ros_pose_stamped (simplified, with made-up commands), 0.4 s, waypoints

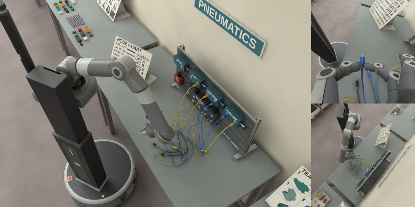R 111 -456 159, 44 60 -67, 87 -47 15, 6, tips 0 -18 159, 30 107 171, 0 12 161, -30 101 174. Base. Camera -719 -960 1515, 57 31 -76, 46 -89 -2
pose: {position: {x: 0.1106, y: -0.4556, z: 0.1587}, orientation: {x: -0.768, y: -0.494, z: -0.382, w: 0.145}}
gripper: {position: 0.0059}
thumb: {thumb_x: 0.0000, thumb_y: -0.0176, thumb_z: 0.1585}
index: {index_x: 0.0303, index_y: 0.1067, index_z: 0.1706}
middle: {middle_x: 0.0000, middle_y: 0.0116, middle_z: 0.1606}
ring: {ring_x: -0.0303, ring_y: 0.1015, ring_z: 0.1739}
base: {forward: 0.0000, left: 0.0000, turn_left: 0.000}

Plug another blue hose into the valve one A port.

pose: {position: {x: 0.1289, y: -0.4547, z: 0.2774}, orientation: {x: -0.824, y: -0.355, z: -0.434, w: 0.086}}
gripper: {position: 0.0000}
thumb: {thumb_x: 0.0000, thumb_y: -0.0036, thumb_z: 0.1495}
index: {index_x: 0.0303, index_y: 0.1022, index_z: 0.1730}
middle: {middle_x: 0.0000, middle_y: -0.0104, middle_z: 0.1456}
ring: {ring_x: -0.0303, ring_y: 0.1035, ring_z: 0.1719}
